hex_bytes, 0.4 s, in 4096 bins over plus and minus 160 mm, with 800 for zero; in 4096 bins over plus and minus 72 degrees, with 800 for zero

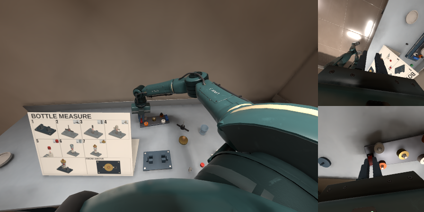R -117 530 472, -7 99 -8, 98 8 19, 11. L -560 234 25, 0 100 -1, -22 1 97, 24. Base. Head -35 41. Camera 569, 0 66 75, 100 0 0

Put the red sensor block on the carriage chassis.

81B813803800800800FFF800800800800800800C8A800800800800800
